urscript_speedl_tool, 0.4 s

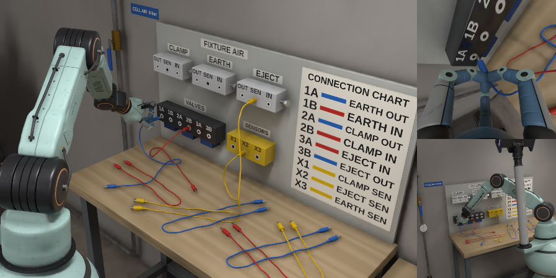R -208 747 1594, 48 63 61, -43 78 -46, 1, tips 0 -8 131, 8 4 132, -9 2 133. Base. Camera 880, 0 46 89, 100 0 0

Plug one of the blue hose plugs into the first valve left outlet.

speedl(in_tool([0.002, -0.005, 0.003, 0.04, -0.01, -0.01]), a=5)
rq_move(255)
set_thumb([0.000, 0.000, 0.000])
set_index([0.000, 0.000, 0.000])
set_middle([0.000, 0.000, 0.000])
set_base([0.000, 0.000, 0.000])
